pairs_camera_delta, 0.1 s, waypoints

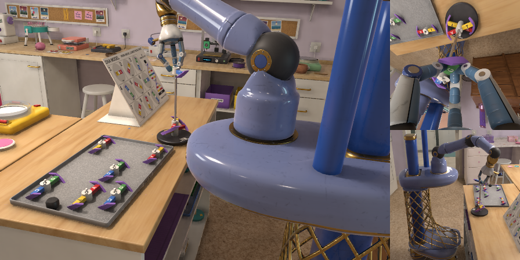R -71 -223 1178, 14 99 5, 87 -15 46, 6, tips 0 -21 145, 5 3 145, -5 3 146. Base. Camera 1270, 4 -92 -38

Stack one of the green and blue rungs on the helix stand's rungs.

position x=+0 y=+7 z=+3 grip=+11 thumb thumb_x=+0 thumb_y=+22 thumb_z=-12 index index_x=-27 index_y=-15 index_z=-23 middle middle_x=+27 middle_y=-15 middle_z=-23 | base forward=+0 left=+0 turn_left=+0.0
